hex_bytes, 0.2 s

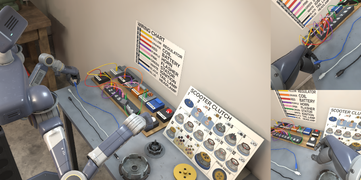R 41 937 905, -32 83 45, 81 0 59, 7, tips 15 31 125, 15 63 125, 6 44 75, -10 41 67, -21 39 59. L -323 1043 1321, 10 99 4, -90 11 -42, 1, tips 16 -35 124, 16 -57 125, 6 -45 64, -10 -43 58, -22 -41 52. Base. Camera 1114, 2 63 77, 100 -4 0

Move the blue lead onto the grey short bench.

800800800800800800EC480080080080080080080080080080080080080080080070383B95174B7F46DCFFF800800800800800800800800800800800800800800800800800800
